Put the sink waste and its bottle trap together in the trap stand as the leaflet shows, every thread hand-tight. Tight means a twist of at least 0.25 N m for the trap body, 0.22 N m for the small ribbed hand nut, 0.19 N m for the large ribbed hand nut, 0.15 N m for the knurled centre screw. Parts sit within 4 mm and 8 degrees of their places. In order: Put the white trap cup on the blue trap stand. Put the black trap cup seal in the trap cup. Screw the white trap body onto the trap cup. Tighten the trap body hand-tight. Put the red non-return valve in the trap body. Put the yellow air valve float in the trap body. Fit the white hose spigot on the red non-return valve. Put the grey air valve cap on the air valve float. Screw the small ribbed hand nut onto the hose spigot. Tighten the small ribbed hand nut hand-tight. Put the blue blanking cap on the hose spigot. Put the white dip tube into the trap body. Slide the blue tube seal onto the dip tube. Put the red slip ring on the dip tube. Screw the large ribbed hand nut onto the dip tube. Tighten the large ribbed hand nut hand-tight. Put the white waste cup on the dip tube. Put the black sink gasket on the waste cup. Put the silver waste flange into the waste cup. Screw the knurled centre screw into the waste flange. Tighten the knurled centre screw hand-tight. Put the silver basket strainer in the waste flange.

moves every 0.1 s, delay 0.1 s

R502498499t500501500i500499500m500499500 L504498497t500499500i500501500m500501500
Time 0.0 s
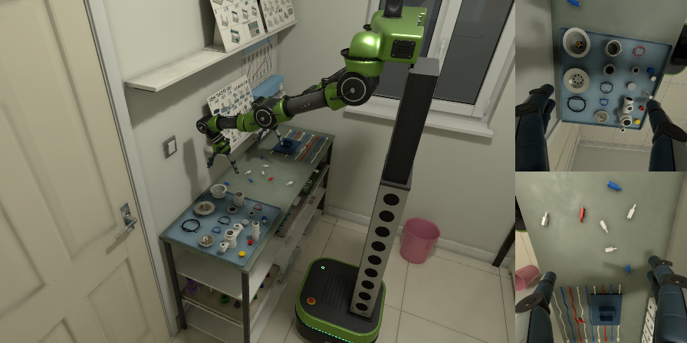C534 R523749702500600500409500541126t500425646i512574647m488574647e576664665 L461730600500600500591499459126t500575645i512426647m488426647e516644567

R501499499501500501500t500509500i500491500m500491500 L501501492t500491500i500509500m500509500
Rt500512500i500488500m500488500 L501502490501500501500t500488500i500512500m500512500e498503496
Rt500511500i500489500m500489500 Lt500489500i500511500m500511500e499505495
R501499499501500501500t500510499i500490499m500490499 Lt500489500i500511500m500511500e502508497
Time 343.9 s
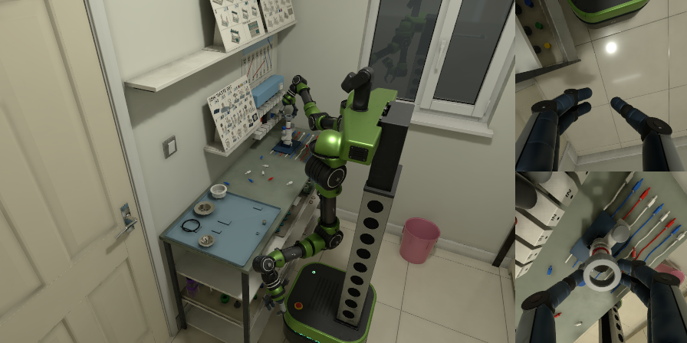C534 R556742774502600503595497532044t500469645i512530646m488530647e594717701 L522827470500600500568500427026t500522646i512479646m488479646e583774527

R500502499499501500500
R500503499498501500500
R501503499
R501504499
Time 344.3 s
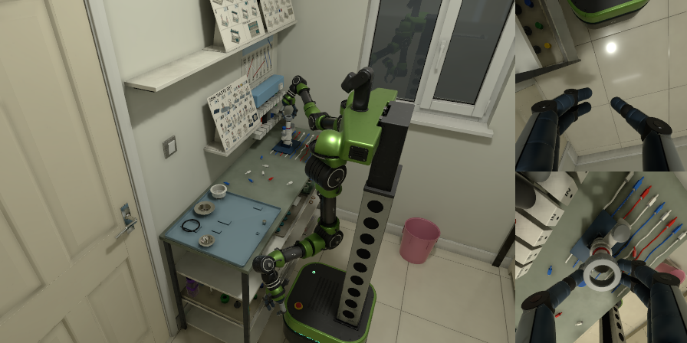C534 R556742774502600502595497531044t500469645i512530646m488530647e594716701 L522827470500600500568500427026t500522646i512479646m488479646e583774527

R501505499
R501505499
R500505499
R500505499
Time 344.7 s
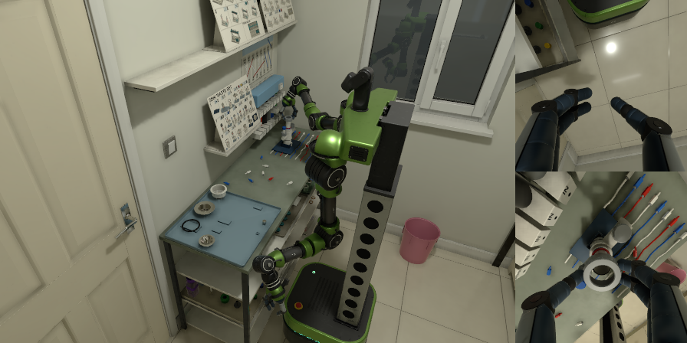C534 R556744775502600501595497531044t500469645i512530646m488530647e594717701 L522827470500600500568500427026t500522646i512479646m488479646e583774527

R500505498
R500505498
R501506498
R501506499
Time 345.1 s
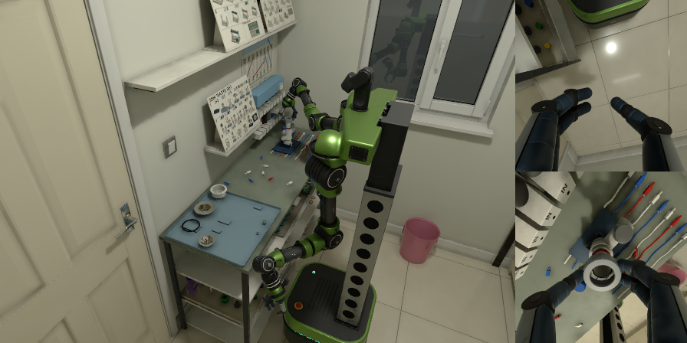C534 R556746775503600501595497531044t500469645i512530646m488530647e594717700 L522827470500600500568500427026t500522646i512479646m488479646e583774527

R501507499
R500507499
R500507499
R500506498
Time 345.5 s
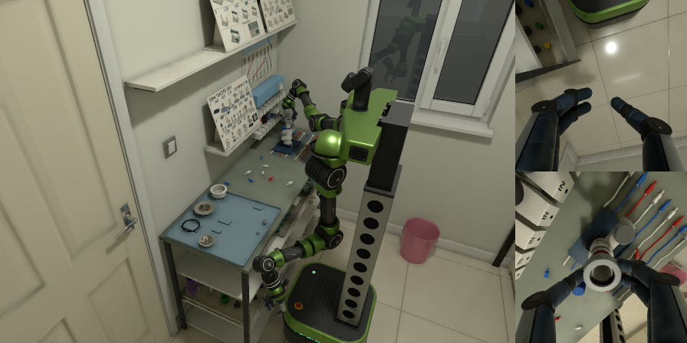C534 R556749775502600501595497531044t500469645i512530646m488530647e594718700 L522827470500600500568500427026t500522646i512479646m488479646e583774527

R500506498
R501506498
R501506499
R501506499
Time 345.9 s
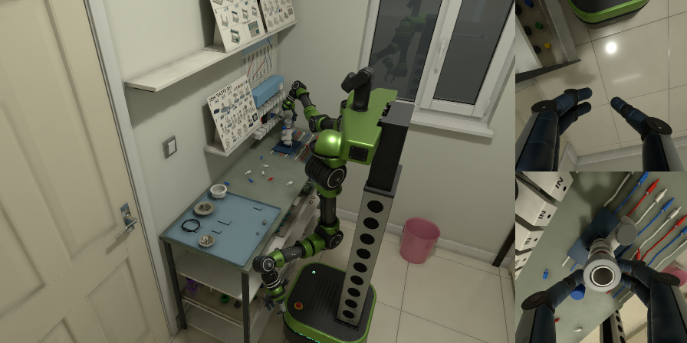C534 R556751775502600501595497531044t500469645i512530646m488530647e594719700 L522827470500600500568500427026t500522646i512479646m488479646e583774527

R500506499
R500506499
R500506499
R500506499
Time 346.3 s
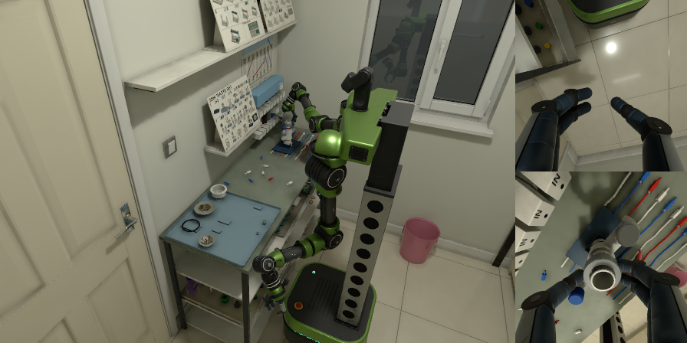C534 R556754775502600501595497531044t500469645i512530646m488530647e595720699 L522827470500600500568500427026t500522646i512479646m488479646e583774527

R501507499
R501507499
R501507498
R500506498
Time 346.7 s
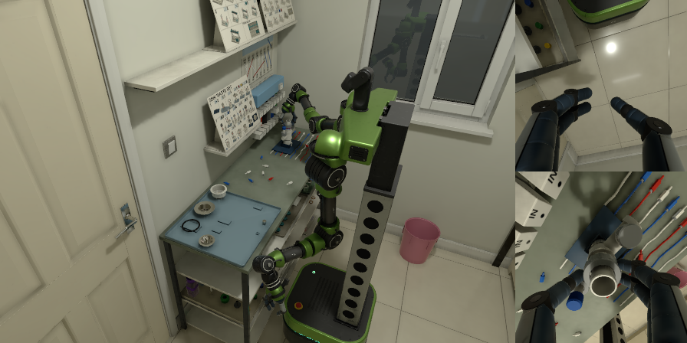C534 R556756775502600501595497531044t500469645i512530646m488530647e595721699 L522827470500600500568500427026t500522646i512479646m488479646e583774527

R500506499
R500506499
R500506499
hold
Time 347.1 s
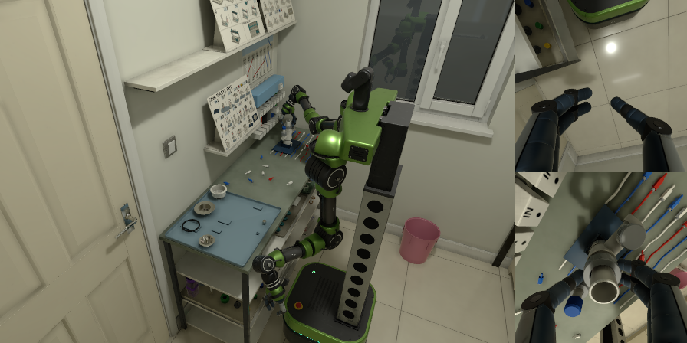C534 R556759775503600501595497531044t500469645i512530646m488530647e595722699 L522827470500600500568500427026t500522646i512479646m488479646e583774527

hold
R501499499
hold
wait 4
R501499499500524500500t500512498i500491498m500488497
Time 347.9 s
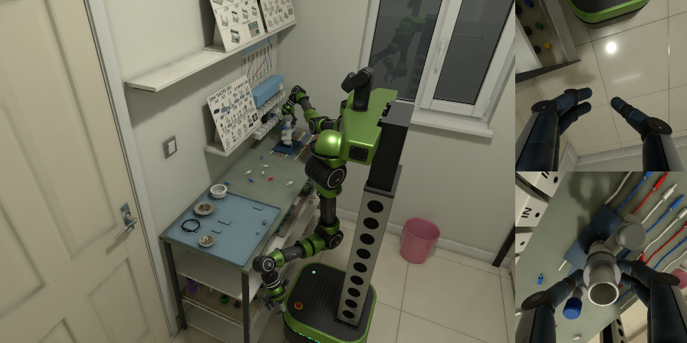C534 R556759775502600501595497531044t500469645i512530646m488530647e595722699 L522827470500600500568500427026t500522646i512479646m488479646e583774527

R501499499500548500500t500514497i500489498m500486496
R501499498500568500500
R501499497500576500500
R501499497501579501500
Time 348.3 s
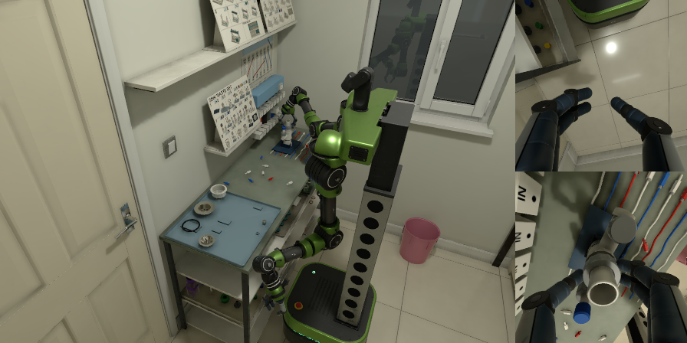C534 R557759775504600500600496493043t500469645i512529646m488530646e595729695 L522827470500600500568500427026t500522646i512479646m488479646e583774527

R501499498501576501500
R500499498502557501500
hold
hold
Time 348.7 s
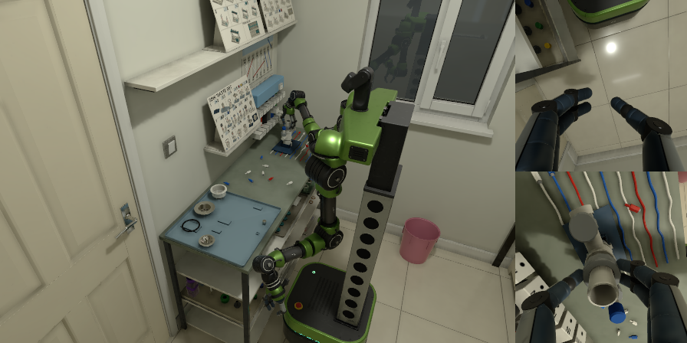C534 R557759775502600497565497424043t500469645i512529646m488530646e593738688 L522827470500600500568500427026t500522646i512479646m488479646e583774527

hold
hold
hold
R500498499500499500500t500511498i500492499m500490498
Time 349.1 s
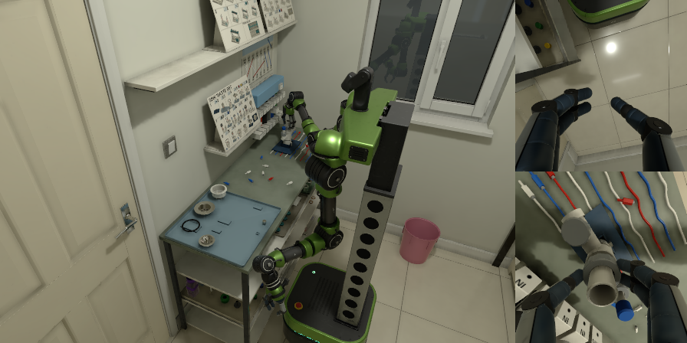C534 R557759775501600499555498416043t500469645i512529646m488530646e593739687 L522827470500600500568500427026t500522646i512479646m488479646e583774527

R500499499500498500500t500504499i500497499m500497499
R500499499500496500500t500499500i500501500m500501500
R500499498500491500500t500498500i500502500m500502500
R500499498500473501500t500497500i500503500m500503500
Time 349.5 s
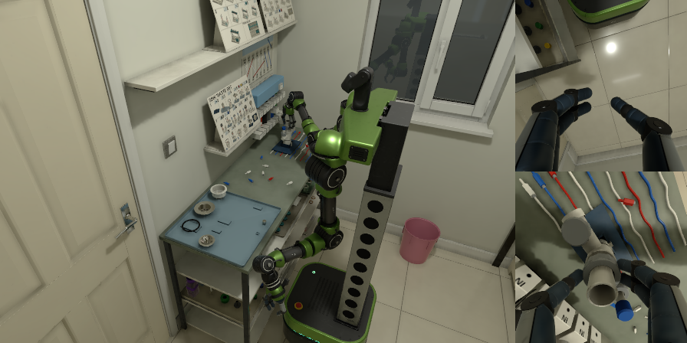C534 R557759775501600499557498418046t500467645i512530646m488531646e593739687 L522827470500600500568500427026t500522646i512479646m488479646e583774527

R499499498501453501500t500497500i500503500m500503500
R499498498501438502500
R499498499501431502500
R499497499500428502500i500502500m500501500
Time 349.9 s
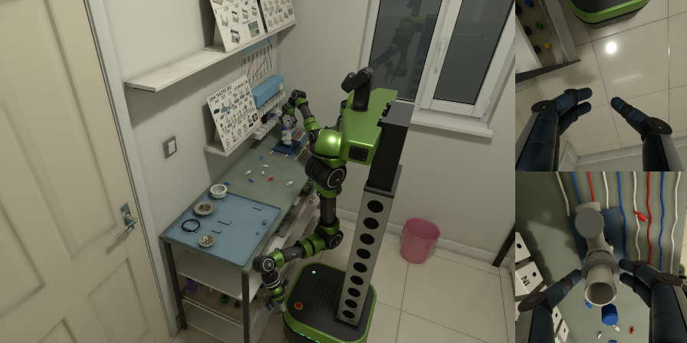C534 R556759774502600499589498454052t500464645i512533646m488534646e595736689 L522827470500600500568500427026t500522646i512479646m488479646e583774527

R500498499500427502500m500501500
R500497499500427502500
R500497498500431502500
R499497497499449502500
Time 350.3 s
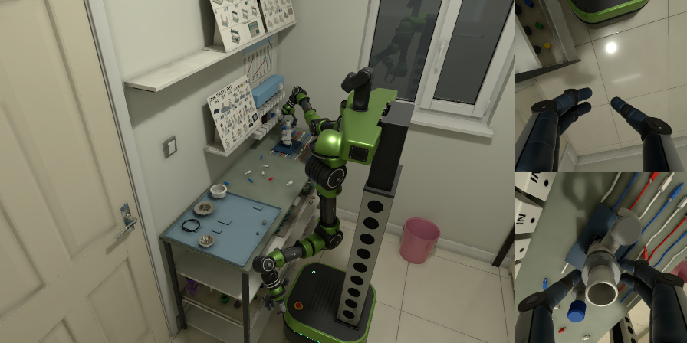C534 R556760775502600501595498531053t500464645i512534646m488534646e595724697 L522827470500600500568500427026t500522646i512479646m488479646e583774527

hold
hold
hold
hold
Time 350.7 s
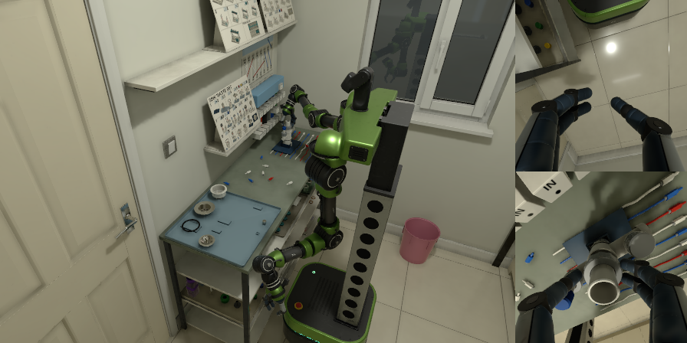C534 R556759774500600500579500561053t500464645i512534646m488535646e594713702 L521827470500600500568500427026t500522646i512479646m488479646e583774527

hold
R501498499500501500500t500504500i500496500m500496500
R501498499500503500500t500505500m500495500
R501498499501504500500i500496500
R500499498501508500500t500505500i500496500m500495500
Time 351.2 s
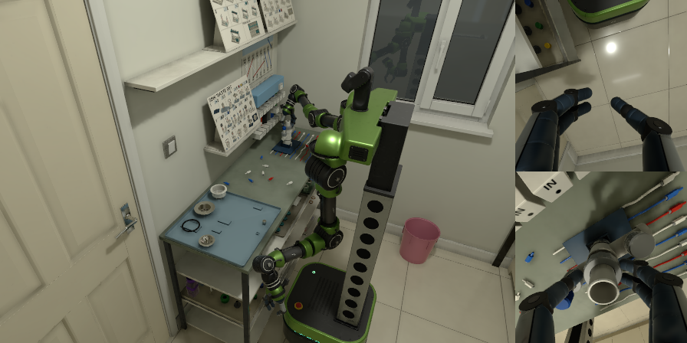C534 R556759774500600500580500561049t500467645i512532646m488532646e594712702 L522827470500600500568500427026t500522646i512479646m488479646e583774527

R500499499501525500500t500503500i500498500m500498500
R500499499500546500500t500509498i500494499m500493499
R500499500500562500500t500514496i500489498m500488497
R500499499500570501500t500514496m500487497
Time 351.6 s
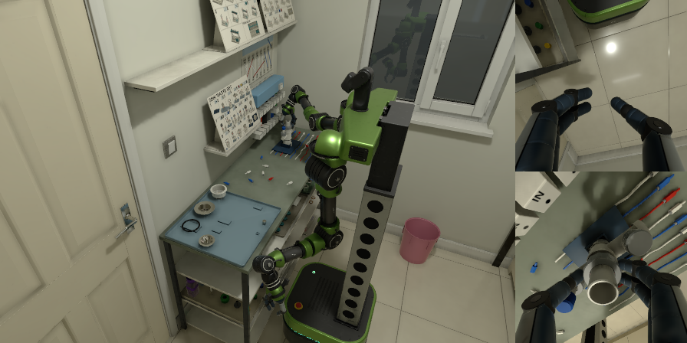C534 R556759775501600501591499542046t500469645i512531646m488532647e595719700 L522827470500600500568500427026t500522646i512479646m488479646e583774527

R500499499501572501500t500515496i500488498m500486497
R500499498501573501500
R499499499501573501500
R499499499501570501500
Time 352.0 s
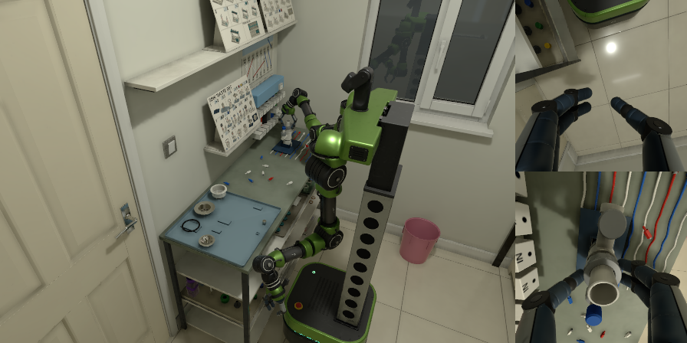C534 R556759775501600500594499467043t500470645i512530646m488531646e595734692 L522827470500600500568500427026t500522646i512479646m488479646e583774527

R499499500502552501500
hold
R500498499501513500500
hold
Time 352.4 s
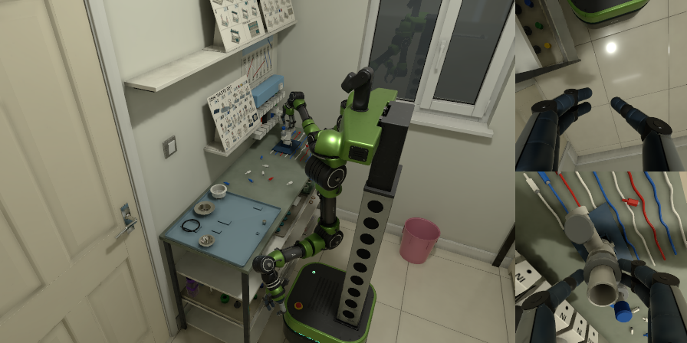C534 R556759775500600500558500418043t500470645i512530646m488531646e593739687 L521827470500600500568500427026t500522646i512479646m488479646e583774527

hold
hold
R500499499500499500500t500511498i500491498m500490498
R501499499500497500500t500504499i500497499m500496499
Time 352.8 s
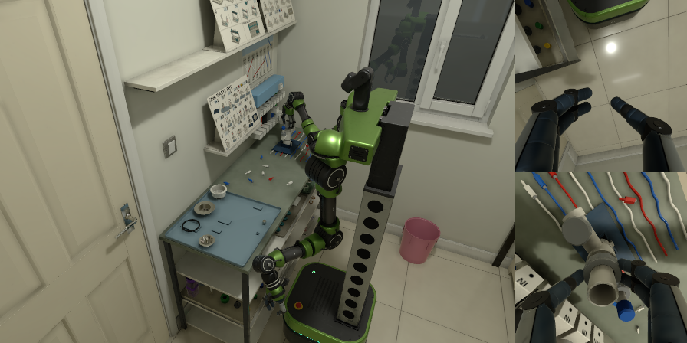C534 R556759775500600500555500416043t500470645i512530646m488531646e593739687 L522827470500600500568500427026t500522646i512479646m488479646e583774527

R501499498501495500500t500499500i500501500m500501500
R501499498501490500500t500498500i500502500m500502500
R500499498500473500500t500497500i500503500m500503500
R500499498500454500500i500503500m500503500
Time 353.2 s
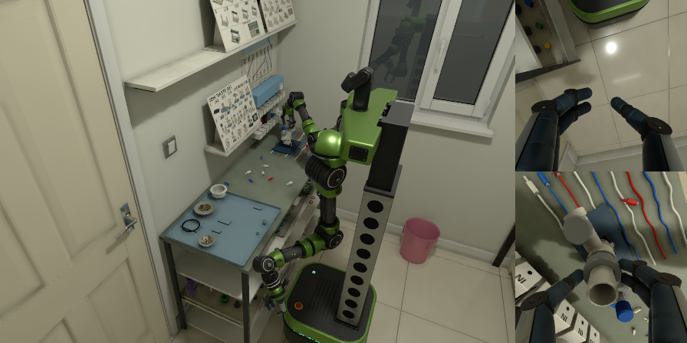C534 R556759775501600500561500420048t500468645i512532646m488533646e593739687 L522827470500600500568500427026t500522646i512479646m488479646e583774527

R500498498500439501500t500498500m500502500
R501498498500431501500t500498500
R501497499500428502500
R500498499500427502500
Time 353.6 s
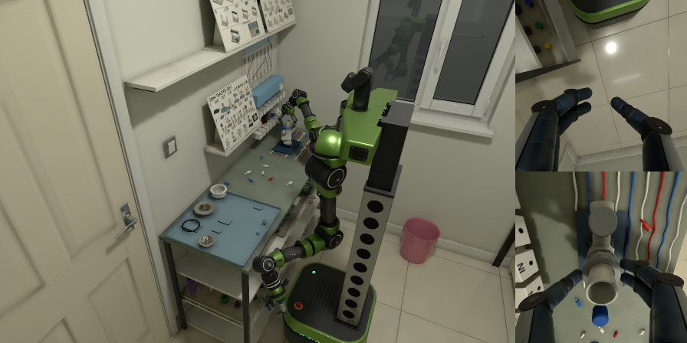C534 R556760775502600500596498472052t500465645i512534646m488535646e595735691 L522827470500600500568500427026t500522646i512479646m488479646e583774527

R500497499500427502500
R499497498499430502500
R499497497499449502500
R499497496
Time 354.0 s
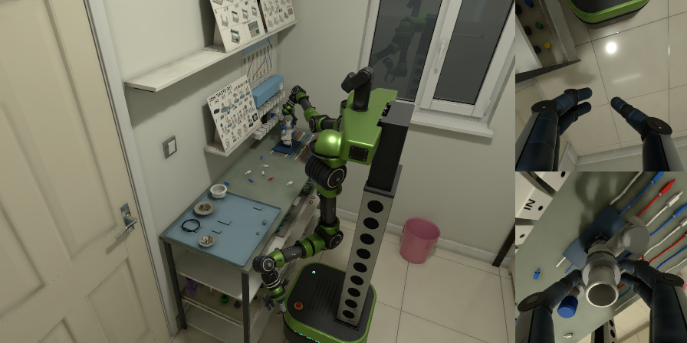C534 R556760775501600501588499547053t500465645i512534646m488535646e595720700 L522827470500600500568500427026t500522646i512479646m488479646e583774527

R500498496500487501500
hold
hold
hold
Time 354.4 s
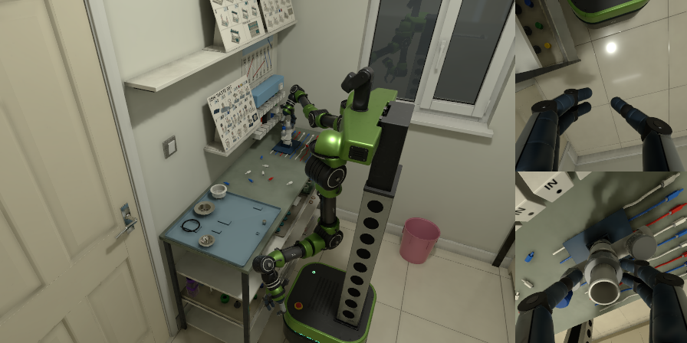C534 R556759774499600500579500562053t500465645i512535646m488535646e594712702 L521827470500600500568500427026t500522646i512479646m488479646e583774527

hold
R500498499500502500500t500504500i500496500m500496500
R501498499500504500500m500495500
R501498499500505500500t500504500i500495500
R501499499500508500500t500504500i500495500m500495500
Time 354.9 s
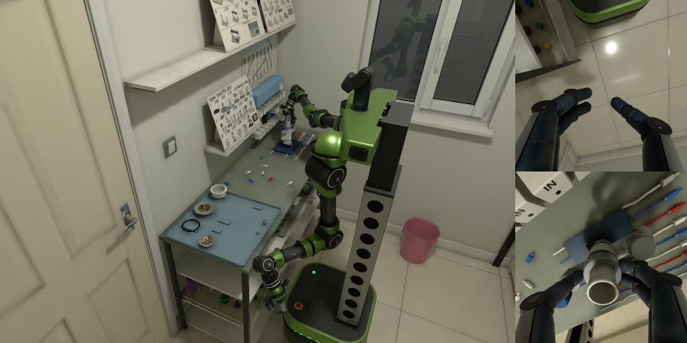C534 R556759774500600500580500560048t500467645i512532646m488532647e594713702 L522827470500600500568500427026t500522646i512479646m488479646e583774527

R500499499500525500500t500503500i500498500m500498500
R500499499500546499500t500509499i500495499m500494499
R500499499500562500500t500514497i500490498m500489498
R500499499500570500500t500515496i500489498m500488497
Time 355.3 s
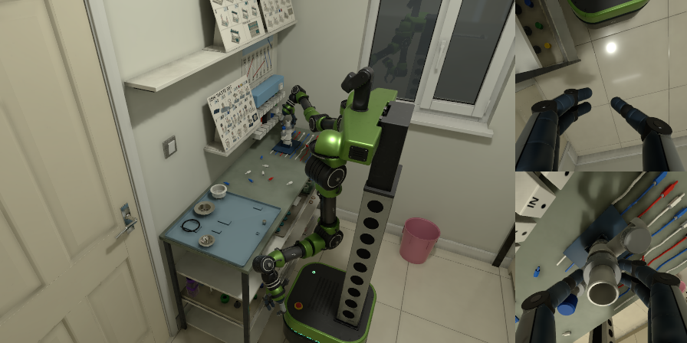C534 R556759775501600500594499534045t500469645i512531646m488532647e595719700 L522827470500600500568500427026t500522646i512479646m488479646e583774527

R500499499501572501500t500515496i500488498m500485497
R500499499501574501500
R500499499501574501500i500488497
R500499499501570501500
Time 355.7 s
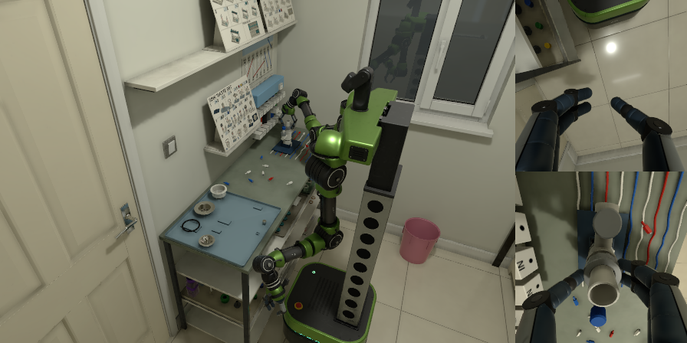C534 R556759775501600499591499458043t500470645i512530647m488531647e596733692 L522827470500600500568500427026t500522646i512479646m488479646e583774527

R499499500502551501500
R499498499502530500500
hold
hold
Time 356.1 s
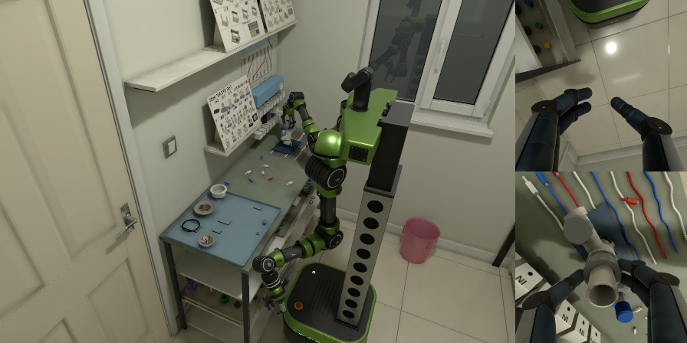C534 R556760775500600500556500417043t500470645i512530646m488531647e593739687 L521827470500600500568500427026t500522646i512479646m488479646e583774527

hold
hold
R500499499500499500500t500511498i500491499m500489498
R500499499500497500500t500504499i500497499m500496499
R501499499500495500500t500499500i500501500m500501500
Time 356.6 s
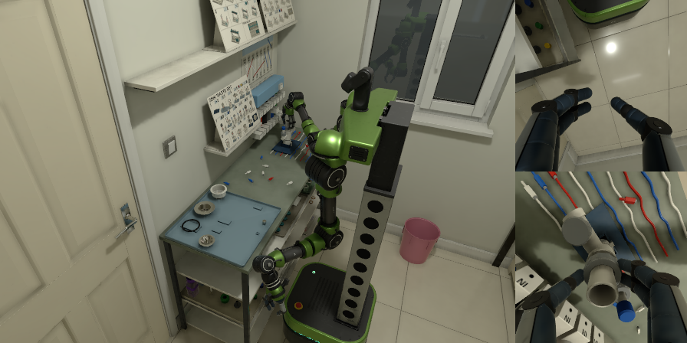C534 R556759775500600500555500416043t500470645i512530646m488531647e593739686 L522827470500600500568500427026t500522646i512479646m488479646e583774527

R501499499500490500500t500498500i500502500m500502500
R501499498500473500500t500497500i500503500m500503500
R500499498500454500500t500497500i500503500m500503500
R500498498500439501500
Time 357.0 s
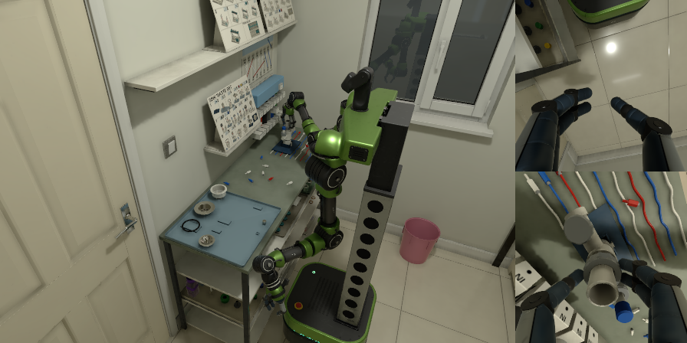C534 R556760775501600500564499423048t500467645i512533646m488533647e593739687 L522827470500600500568500427026t500522646i512479646m488479646e583774527

R501498498500431501500t500498500
R500497498500428501500
R500498498500427502500
R500497499499427502500t500499500
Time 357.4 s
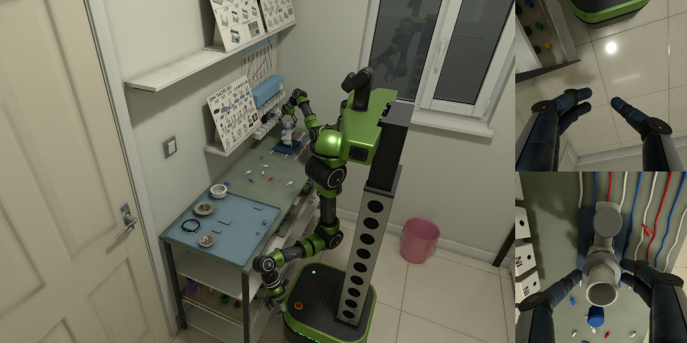C534 R556760775502600500598498481053t500465645i512534646m488535647e596732693 L522827470500600500568500427026t500522646i512479646m488479646e583774527

R500497498499430502500
R499497497499449502500
R499497496
R500498497500487501500
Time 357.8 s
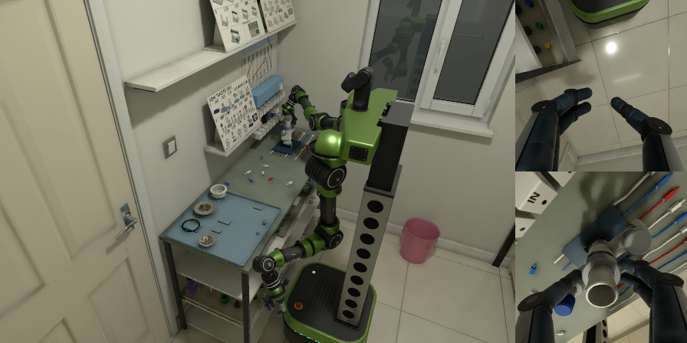C534 R556760775501600500585499553053t500464645i512534646m488535647e594715701 L522827470500600500568500427026t500522646i512479646m488479646e583774527

hold
hold
R500498499500500500500
hold
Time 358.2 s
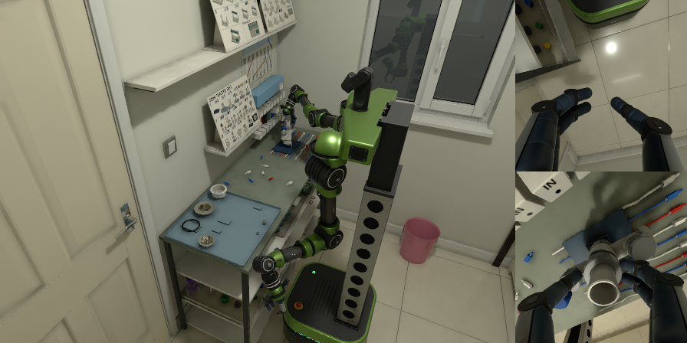C534 R556760774500600500579500562053t500464645i512534646m488535647e594712702 L522827470500600500568500427026t500522646i512479646m488479646e583774527

R500498498
hold
hold
hold
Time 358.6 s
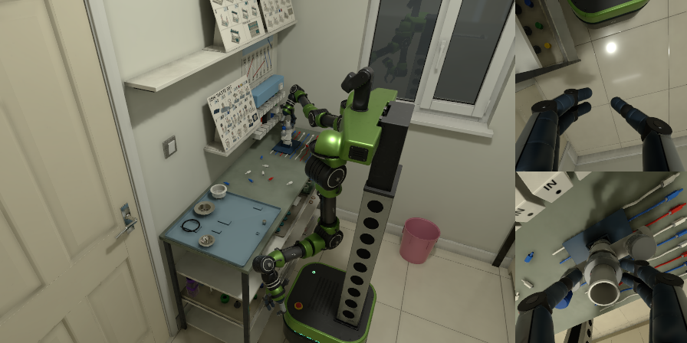C534 R556759774500600500579500562053t500464645i512534646m488535647e594712703 L522827470500600500568500427026t500522646i512479646m488479646e583774527

R501499499500502500500t500504500i500496500m500496500
R501499499500503500500t500505500i500495500m500495500
R501499499500504500500m500495500
R500499499500508500500t500505500i500495500m500495500
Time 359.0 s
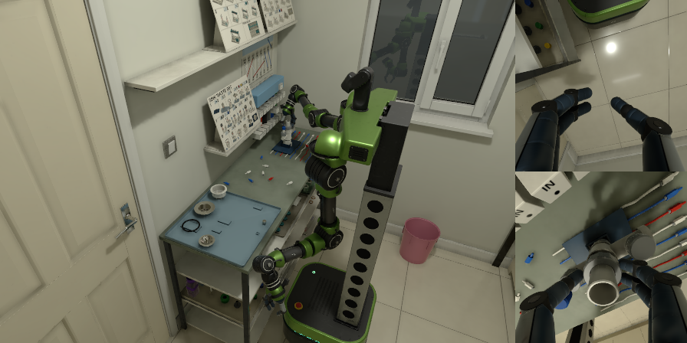C534 R556759775500600500580500560048t500467645i512532646m488532647e594712702 L522827470500600500568500427026t500522646i512479646m488479646e583774527

R500499499500526500500t500502500i500498500m500498500
R500499499501546500500t500508498i500494499m500493498
R500499499501562500500t500514496i500490497m500489497
R500499499500569500500t500515496i500489497m500488497
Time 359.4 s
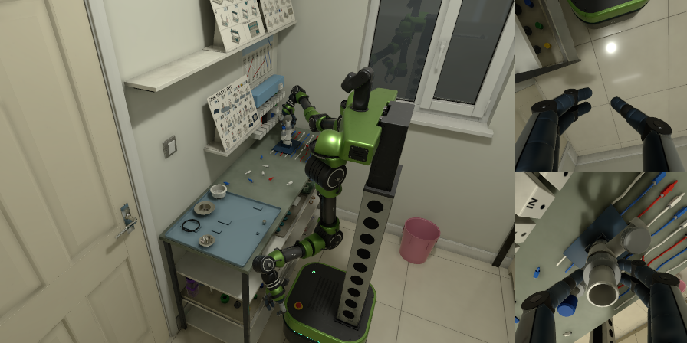C534 R556760775501600500591499541045t500468645i512531647m488531647e595719700 L522827470500600500568500427026t500522646i512479646m488479646e583774527

R500499499500572501500t500515496i500488497m500487497
R500499499501573501500i500489498
R500498499501574501500
R500498499501570501500
